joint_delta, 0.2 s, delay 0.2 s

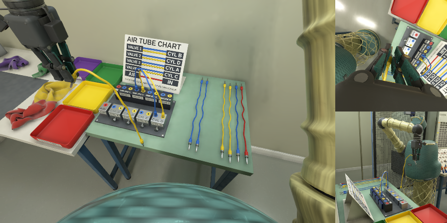R joints 133 1 82 99 132 77 10, 476 287 1208, 0 3 -100, 99 -16 0, 12. Torso joints 610. Camera 128 2 1455, 65 1 -76, 2 -100 0

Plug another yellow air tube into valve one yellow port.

R497487493492501512497488
